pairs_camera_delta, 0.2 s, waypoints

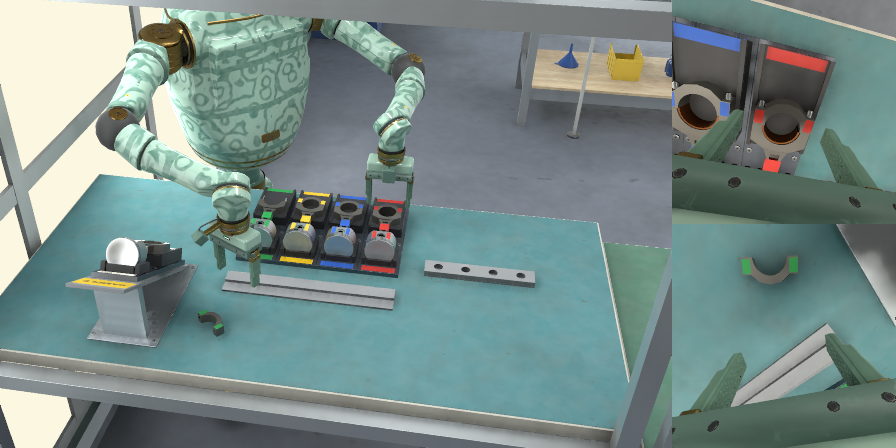R -216 105 1697, -1 82 58, -79 -36 49, 90. L 134 -60 1966, -1 83 56, 99 10 -14, 88. Base. Camera 1152, 1 -82 -57

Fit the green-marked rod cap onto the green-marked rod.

R: position x=-25 y=+34 z=-15 rotation rx=-0.6 ry=+5.3 rz=+3.7 | L: position x=-1 y=-7 z=-4 rotation rx=-0.2 ry=-0.2 rz=+0.2 | base forward=+0 left=+0 turn_left=+0.0
